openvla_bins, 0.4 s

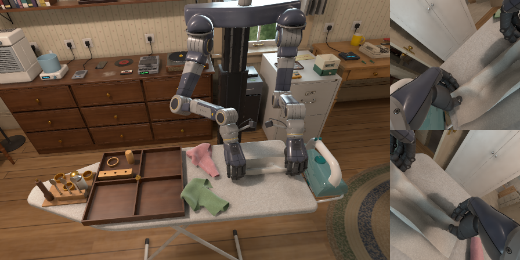R 175 175 959, 5 79 62, 22 59 -78, 15, tips 15 33 124, 21 63 125, 4 63 125, -13 64 122, -28 66 109. L 383 161 959, 5 78 62, 6 -62 78, 20, tips 15 -29 124, 21 -64 126, 4 -63 126, -13 -64 122, -28 -66 109. Base. Camera 1649, -5 -77 -64

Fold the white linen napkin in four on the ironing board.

128 128 128 128 128 128 0 128 132 128 128 125 128 128 126 128 128 123 128 128 123 128 128 128 128 128 128 128 7 128 124 128 128 133 128 128 133 128 128 132 128 128 133 128 128 128 128
